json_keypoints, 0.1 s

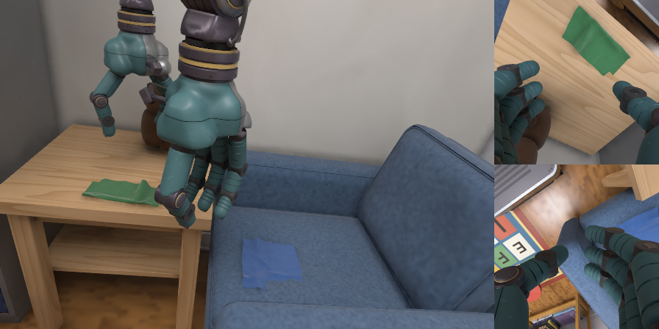R 503 239 790, 1 0 -100, 49 87 1, 26, tips 0 -29 232, 37 26 235, 0 26 234, -37 26 235. L 318 584 785, 0 0 -100, -82 -57 0, 121, tips 0 77 232, 37 -72 235, 0 -72 235, -37 -72 235. Camera 517 -210 1128, 12 87 -47, 99 -5 15
{"right": {"points": [502.1, 238.8, 909.9, 491.6, 219.2, 789.7, 514.5, 259.3, 790.0], "thumb": [0.0, -28.9, 231.9], "index": [36.8, 25.7, 234.7], "middle": [0.0, 25.6, 234.5], "ring": [-36.8, 25.9, 234.8]}, "left": {"points": [317.1, 584.7, 905.2, 259.6, 544.4, 785.1, 375.5, 624.1, 785.3], "thumb": [0.0, 77.4, 232.4], "index": [36.8, -72.0, 234.8], "middle": [0.0, -71.6, 234.8], "ring": [-36.8, -72.1, 235.0]}}

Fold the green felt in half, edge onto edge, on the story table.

{"right": {"points": [502.3, 239.0, 909.7, 491.7, 219.3, 789.6, 514.6, 259.4, 789.8], "thumb": [0.0, -28.7, 232.1], "index": [36.9, 25.8, 234.7], "middle": [0.0, 25.5, 235.0], "ring": [-36.9, 25.5, 234.8]}, "left": {"points": [314.4, 580.6, 888.2, 253.4, 550.5, 767.8, 377.1, 610.3, 768.6], "thumb": [0.0, 75.6, 231.8], "index": [36.9, -70.1, 234.8], "middle": [0.0, -69.8, 234.8], "ring": [-36.9, -70.3, 235.0]}}
